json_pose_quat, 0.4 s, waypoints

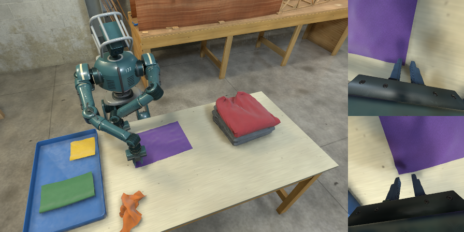R 582 -14 852, 1 0 -100, 0 100 0, 30. L 324 -51 818, 2 17 -99, 0 -99 -17, 22. Base. Camera 1320 -39 1938, -68 23 -70, 32 95 0
{"right": {"position": [0.582, -0.014, 0.852], "rotation": [0.003, 0.002, 1.000, 0.002], "gripper": 0.030}, "left": {"position": [0.324, -0.051, 0.818], "rotation": [0.084, -0.996, 0.003, -0.007], "gripper": 0.022}, "base": [0.000, 0.000, 0.000]}

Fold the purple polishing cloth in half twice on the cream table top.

{"left": {"position": [0.324, -0.061, 0.841], "rotation": [0.024, -1.000, 0.002, -0.009], "gripper": 0.030}}
